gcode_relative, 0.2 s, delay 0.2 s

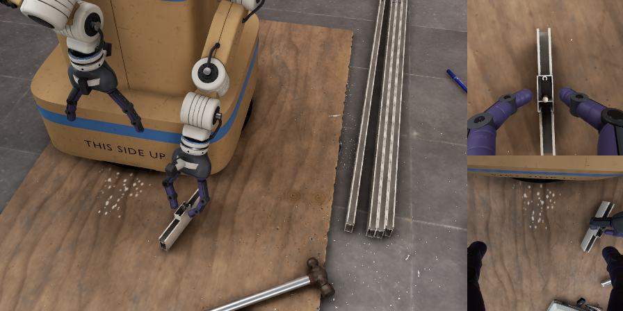R 345 27 268, 0 0 -100, 0 100 0, 126, tips 0 -74 146, 0 74 147. L 378 188 67, 38 -11 -92, -28 -96 0, 29, tips 0 24 146, 0 -22 147. Camera 999 456 961, -66 -16 -74, -23 97 -1

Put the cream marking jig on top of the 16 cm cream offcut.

T2 G91 G1 X0.0 Y0.0 Z0.0 A0.0 B0.0 C0.0 S40.4
T2 M100 (thumb) 0.0 3.5 0.0
T2 M100 (index) 0.0 -2.2 0.1
